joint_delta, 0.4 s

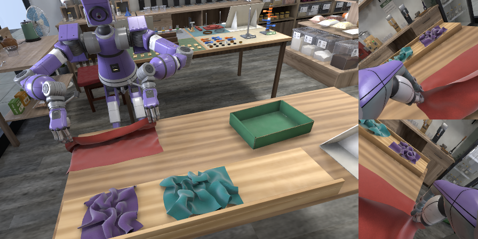R joints 93 47 -65 97 43 -69 49, 626 -204 89, 6 0 -100, 100 0 6, 0, tips 14 43 124, 23 48 125, 3 49 125, -12 47 122. L joints 97 46 -71 106 38 -72 61, 604 158 97, 11 -1 -99, -99 0 -11, 0, tips 14 -42 125, 22 -51 126, 3 -49 126, -13 -47 122. Torso joints 383. Base. Camera 1447 140 658, -81 14 -57, 22 97 -7

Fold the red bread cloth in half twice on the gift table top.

R487528506558472497532500t502518493i497489495m501494497 L501499501498503500498500t503480492i499512495m501508496 B500500500
